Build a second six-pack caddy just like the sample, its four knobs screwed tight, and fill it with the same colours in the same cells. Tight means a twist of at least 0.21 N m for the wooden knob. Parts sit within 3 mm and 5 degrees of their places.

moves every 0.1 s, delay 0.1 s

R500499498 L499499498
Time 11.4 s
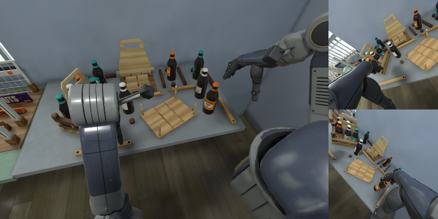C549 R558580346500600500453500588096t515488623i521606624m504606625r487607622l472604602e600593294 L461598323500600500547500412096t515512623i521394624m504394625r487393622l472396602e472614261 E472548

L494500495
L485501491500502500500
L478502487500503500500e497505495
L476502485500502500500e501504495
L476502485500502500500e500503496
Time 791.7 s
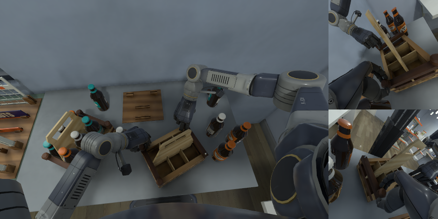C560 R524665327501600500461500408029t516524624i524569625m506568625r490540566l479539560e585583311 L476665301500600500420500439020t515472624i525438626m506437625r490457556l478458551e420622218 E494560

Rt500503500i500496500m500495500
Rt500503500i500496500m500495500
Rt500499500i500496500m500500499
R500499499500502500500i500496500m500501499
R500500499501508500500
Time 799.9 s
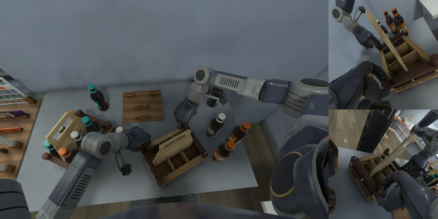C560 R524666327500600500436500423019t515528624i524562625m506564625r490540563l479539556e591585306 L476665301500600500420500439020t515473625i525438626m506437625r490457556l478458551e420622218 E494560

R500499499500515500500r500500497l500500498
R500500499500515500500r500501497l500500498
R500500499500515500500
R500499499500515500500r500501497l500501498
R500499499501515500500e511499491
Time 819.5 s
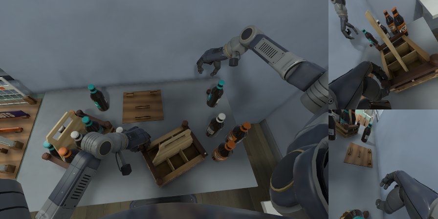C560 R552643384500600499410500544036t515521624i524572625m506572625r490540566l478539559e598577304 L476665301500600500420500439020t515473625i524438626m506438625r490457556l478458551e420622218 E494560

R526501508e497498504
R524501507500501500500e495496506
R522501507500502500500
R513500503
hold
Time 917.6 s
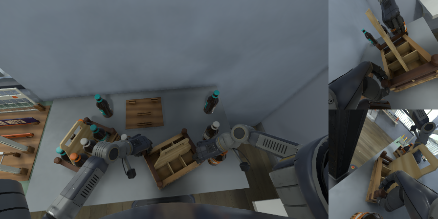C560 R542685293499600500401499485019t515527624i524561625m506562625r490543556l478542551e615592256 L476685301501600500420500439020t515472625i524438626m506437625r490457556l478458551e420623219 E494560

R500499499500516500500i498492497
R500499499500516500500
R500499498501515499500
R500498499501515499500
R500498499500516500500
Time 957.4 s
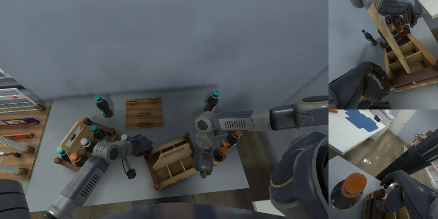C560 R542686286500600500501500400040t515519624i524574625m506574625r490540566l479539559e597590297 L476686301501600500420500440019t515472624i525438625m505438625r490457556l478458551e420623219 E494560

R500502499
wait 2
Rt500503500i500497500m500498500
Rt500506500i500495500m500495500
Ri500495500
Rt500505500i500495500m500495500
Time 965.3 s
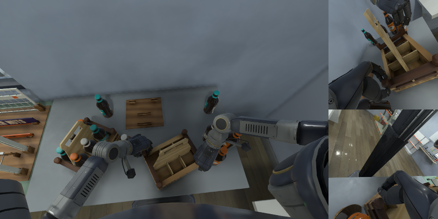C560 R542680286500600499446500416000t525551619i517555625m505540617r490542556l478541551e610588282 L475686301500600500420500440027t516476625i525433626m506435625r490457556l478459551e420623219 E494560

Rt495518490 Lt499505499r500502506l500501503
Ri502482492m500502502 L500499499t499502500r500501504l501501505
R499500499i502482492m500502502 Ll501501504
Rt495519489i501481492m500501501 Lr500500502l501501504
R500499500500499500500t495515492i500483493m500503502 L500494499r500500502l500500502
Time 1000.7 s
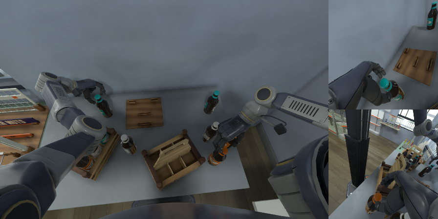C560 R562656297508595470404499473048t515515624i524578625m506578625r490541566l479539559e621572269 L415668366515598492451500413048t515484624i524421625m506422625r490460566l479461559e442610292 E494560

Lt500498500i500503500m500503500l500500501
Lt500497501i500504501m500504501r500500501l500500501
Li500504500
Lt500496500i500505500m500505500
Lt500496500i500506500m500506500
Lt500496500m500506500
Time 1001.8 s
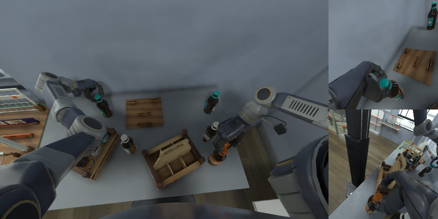C560 R562656297508595470404499473048t515515624i524578625m506578625r490541566l479539559e621572269 L415668366515598492451500413024t515475625i524436626m506437626r490460566l479461560e442610292 E494560

Li500506500m500500499
Lt500493499i500502499m500504498
Lt501483496i499506498m500508497r500500498l500500498
Lt501481495i499506497m500509497r500500497l501500497
Lt501480495i498508497m500509497r500500497
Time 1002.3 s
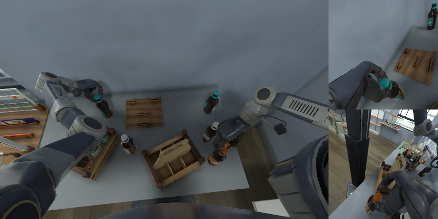C560 R562656297508595470404499473048t515515624i524578625m506578625r490541566l479539559e621572269 L415668366515598492451500413021t515475625i524439626m506439625r490460565l479461559e442610292 E494560

Lt501480494i498509496m500510496r500500497l501499497
L500498499i498509497r500500497
L500491499r500500497l500500498
L500483499m499510496r500500497l500500498
L502479498t502478494i498510497m499512495l500500498
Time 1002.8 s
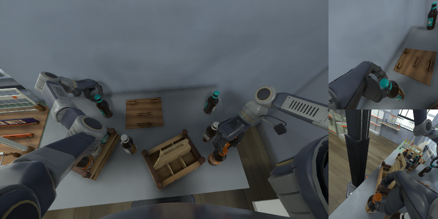C560 R562656297508595470404499473048t515515624i524578625m506578625r490541566l479539559e621572268 L415667365515598492451500413020t515474624i524439625m507439626r490460561l479460555e442610292 E494560

L506478497t503476493i498512496m499513494r500499497l500499498
L509481496500501500500t503474491i498513495m499514493l500499498
L511484495500502500500
R500500499 L514487493r499499499l500499499
L518488492500502500500
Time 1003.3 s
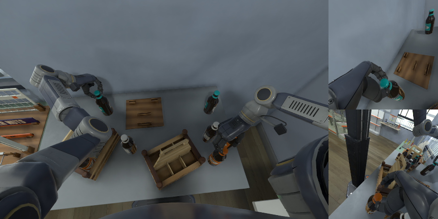C560 R562656297508595470404499473048t515515624i524578625m506578625r490541566l479539559e621572268 L419658364515599492450500413019t514473624i524440625m506439626r490459557l479459552e446611291 E494560

L521489491500503499500
L523490491499503499500t504474491r500498499
L524490490499503500500
L524490490500503500500
L525490490500503500500
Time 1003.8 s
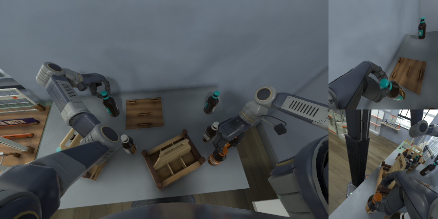C560 R562656297508595470404499473048t515515624i524578625m506578625r490541566l479539559e621572268 L432652359514598490446500416019t515473624i524440625m506439626r490457556l478458551e455615285 E494560

L527490489500503500500e515504490
L528490489500503499500e515504490
L527490489500503499500e512504490
L528489489500503500500e511504489
L529489488500503500500e511504488
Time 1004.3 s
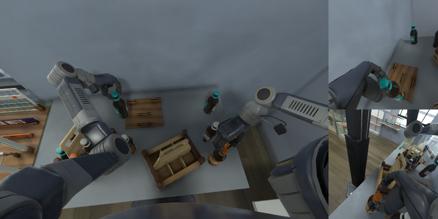C560 R562656297508595470404499473048t515515624i524578625m506578625r490541566l479539559e621572268 L446648355514598490442500419019t515473624i524440625m506439626r490457556l478458551e460618279 E494560

L528489487500503499500
L527489485500503499500
L526490482499504500500
L524491479499505500500
L521491476500506500500
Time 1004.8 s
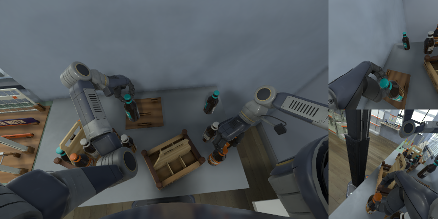C560 R562656297508595470404499473048t515515624i524578625m506578625r490541566l479539559e621572269 L463643346513599489436500423019t515473624i524440625m506439626r490457556l478458551e466622269 E494560

L519492474500506500500
L518492473500506499500
L517492474500506499500
L517493474499505500500
L517494475499505500500e499505483
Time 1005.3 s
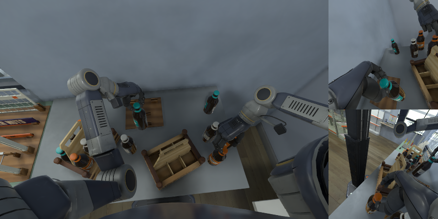C560 R562656297508595470404499473048t515515624i524578625m506578625r490541566l479539559e621572269 L472639334512599488428500430019t515473624i524440625m506439626r490457556l478458551e465625260 E494560

L516494475500505500500e498504483
L515494475500505499500t505475491m499515492e495504484
L514495476500505499500
L512496476500504500500
L509496477
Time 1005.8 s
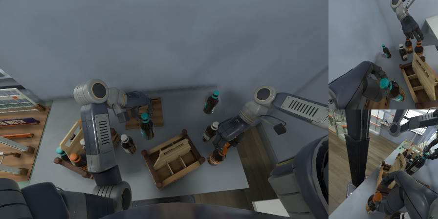C560 R562656298508595470404499473048t515515624i524578625m506578625r490541566l479539559e620572269 L482637320511599487422501438019t516473624i524439625m505440625r490457556l478458551e460629248 E494560

L507497478
L507498478t502475491m501514493
L507499478
L506499478
L506499478499500499500
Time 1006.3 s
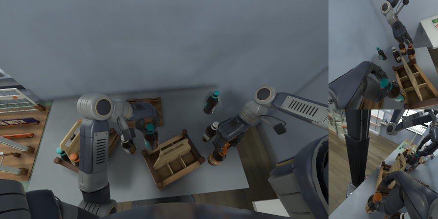C560 R562656298508595470404499473048t515515624i524578625m506578625r490541566l479539559e620572269 L487637308510599487421500438019t516473624i524440625m506440625r490457556l478458551e448630238 E494560

L506499479
L505500480
L502499487
L500498495
hold
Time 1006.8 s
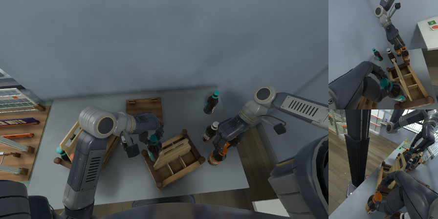C560 R562656298508595470404499473048t515515624i524578625m506578625r490541566l479539559e621572269 L489637300511598486421500438019t516473624i524440625m506439625r490457556l478458551e439630234 E494560

hold
L499499499
hold
hold
hold
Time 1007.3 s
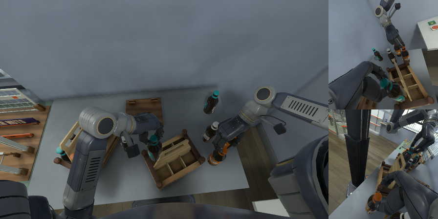C560 R562656298508595470404499473048t515515624i524578625m506578625r490541566l479539559e620572269 L490637300511598486421500438019t516473624i524440625m506439625r490457556l478458551e439630233 E494560

hold
L498499499
Lt501475492
L498498498
hold
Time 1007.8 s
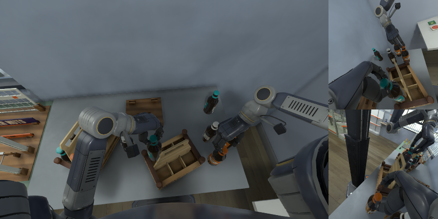C560 R562656298508595470404499473048t515515624i524578625m506578625r490541566l479539559e620572269 L489637300511598486421500438019t515473624i524440625m506439625r490457556l478458551e439630233 E494560

hold
L500503498501500500500
L501508496502500500500
L501510495503500500500
L500510495503500500500
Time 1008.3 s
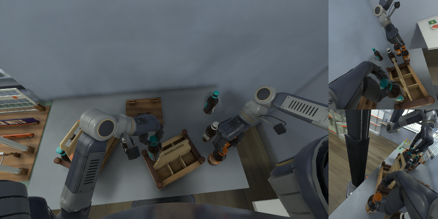C560 R562656298508595470404499473048t515515624i524578625m506578625r490541566l479539559e620572269 L490640299511599488421501438019t514473624i524440625m506439625r490457556l478458551e433629230 E494560

L500509495502500500500t504474492
L501508495502500500500
L501504496
L499500498501500500500
hold
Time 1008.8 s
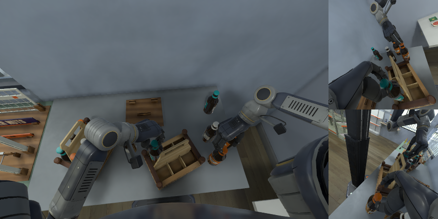C560 R562656298508595470404499473048t515515624i524578625m506578625r490541566l479539559e621572269 L490645298511599491421503438019t515473624i524440625m507439625r490457556l478458551e428627228 E494560

hold
hold
L499499498e496500502
L499501497
L498502498
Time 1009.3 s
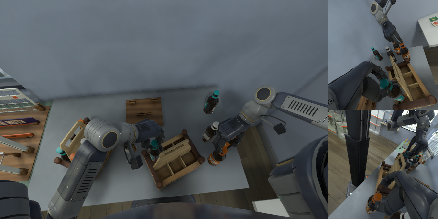C560 R562656298508595470404499473048t515515624i524578625m506578625r490541566l479539559e620572269 L490645298511599492421503439019t515473624i524440625m507439625r490457556l478458551e426627228 E494560

L498503498
L499504498
L500504498
L500504499
L499504499
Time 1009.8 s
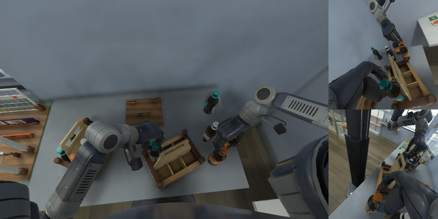C560 R562656298508595470404499473048t515515624i524578625m506578625r490541566l479539559e621572269 L490647297511599492421503439019t515473624i524440625m507439625r490457556l478458551e424626227 E494560

L499504499t505474491m499515492
L499504499
L499503499
L499503499
L499504498
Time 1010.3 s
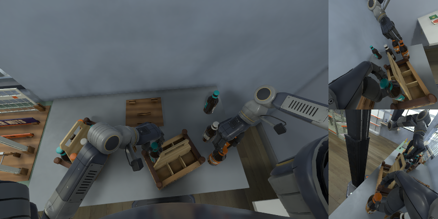C560 R562656298508595470404499473048t515515624i524578625m506578625r490541566l479539559e621572269 L490650298511599492421503439019t516474624i524440625m507440625r490457556l478458551e423626226 E494560

L499505498
L499504499
L499504499
L499504498
L499504498
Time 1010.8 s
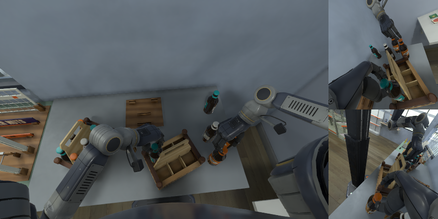C560 R562656298508595470404499473048t515515624i524578625m506578625r490541566l479539559e621572269 L490653297511599492421503439019t516474624i524440625m507440625r490457556l478458551e421625226 E494560

L499504499
L499504499
L499503499
L499504499
L500504499
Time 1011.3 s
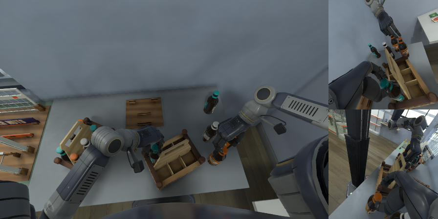C560 R562656298508595470404499473048t515515624i524578625m506578625r490541566l479539559e621572269 L490657297511599492421503439019t516474624i524440625m507440625r490457556l478458551e420625225 E494560

L500504499
L499503499
L499504499
L499504498
L499504498
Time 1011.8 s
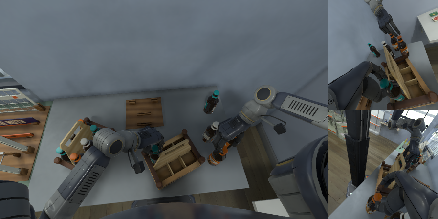C560 R562656298508595470404499473048t515515624i524578625m506578625r490541566l479539559e621572269 L490660297511599492421503439019t516474624i524440625m507440625r490457556l478458551e419624225 E494560

L499504498
L500504498
L500503498
L499504498t502474491i497511496
L498504499
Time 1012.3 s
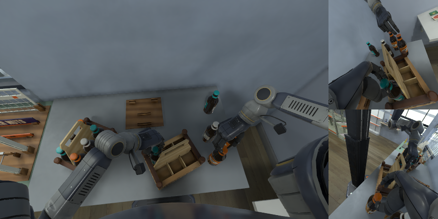C560 R562656298508595470404499473048t515515624i524578625m506578625r490541566l479539559e621572269 L490663297511599492421503439019t516474624i524440625m507440625r490457556l478458551e418624224 E494560

L499504499
L500504499
L500504499
L499498499
hold
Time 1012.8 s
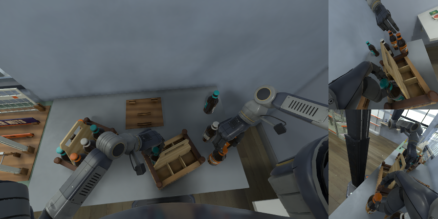C560 R562656298508595470404499473048t515515624i524578625m506578625r490541566l479539559e621572270 L490665297511599492421504439019t516474624i523440625m507440625r490457556l478458551e419624225 E494560

hold
L499498499
hold
hold
L500500498t501487497i499506498m499508497
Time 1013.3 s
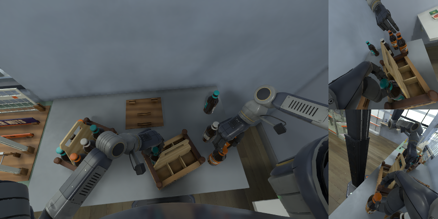C560 R562656298508595470404499473048t515515624i524578625m506578625r490541566l479539559e621572269 L490665297511599492421503439019t516474624i523440625m507440625r490457556l478458551e419624224 E494560

Lt501500500i500501500m500501500
Lt500501500i500498500m500498500
Lt500502500i500497500m501497500
Lt500503500i500496500m500496500
Lt499507500i500491500m500490500r500501502l500501501
